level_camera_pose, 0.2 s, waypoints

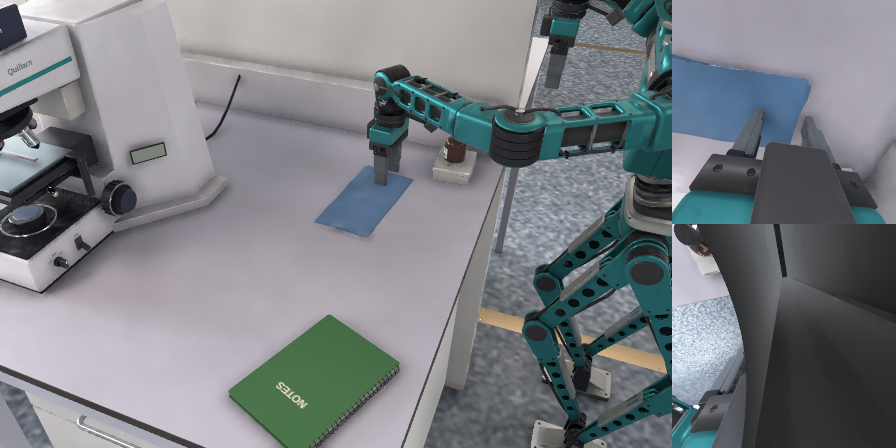R 456 507 1188, 0 100 0, 39 0 92, 94. L 106 702 1112, -1 100 -2, 48 3 88, 54. Camera 716, 0 60 80, 100 1 0
R614627547500600500539500592094 L527676528499600498548503588054

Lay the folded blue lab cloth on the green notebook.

L527676528499600498548503588014
